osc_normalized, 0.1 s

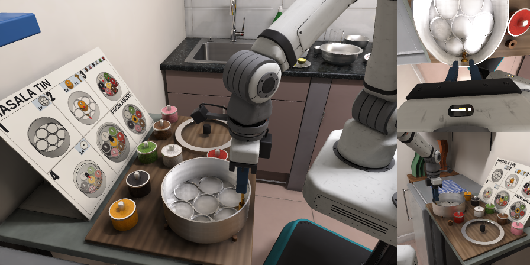R 242 436 107, 0 0 -100, 41 -91 0, 26. Camera 72 793 490, 51 -65 -56, -80 -60 -3

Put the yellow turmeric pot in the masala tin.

[0.000, 0.001, 0.013, 0.000, 0.000, 0.000, 0.52]
